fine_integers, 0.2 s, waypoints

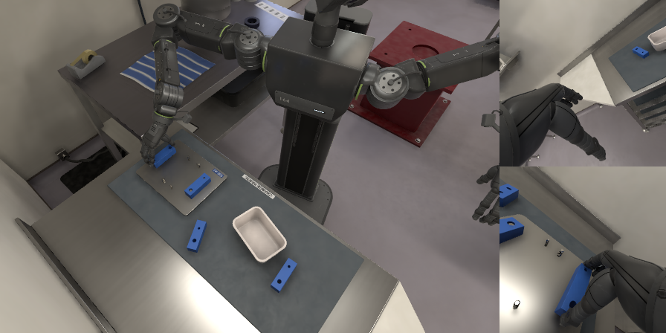R 413 -372 54, 8 8 -99, 96 -26 5, 81, tips 13 -10 102, 18 87 105, 3 85 106, -10 82 102, -23 81 89. L 324 465 274, 0 0 -100, -100 0 0, 81, tips 13 10 103, 18 -89 104, 3 -90 105, -11 -90 102, -24 -88 86. Base. Camera 825 150 844, -52 -25 -82, -43 90 0
41307,-37195,5392,-24752,-19002,-1691,8060,1292,-1029,10238,1796,8745,10470,349,8477,10590,-1008,8156,10186,-2334,8127,8926,32436,46517,27369,22216,-22195,-14,8060,1261,1036,10329,1774,-8906,10425,335,-8956,10524,-1056,-9011,10210,-2368,-8788,8574,0,0,0

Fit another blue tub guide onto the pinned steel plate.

41313,-37230,4950,-24820,-19067,-1790,6928,1196,-8,10441,1717,7286,10757,411,7843,10639,-1010,8139,10188,-2340,8143,8957,32417,46501,27382,22208,-22186,-6,8060,1261,1036,10329,1774,-8906,10425,335,-8956,10524,-1056,-9011,10210,-2369,-8788,8574,-4,2,1
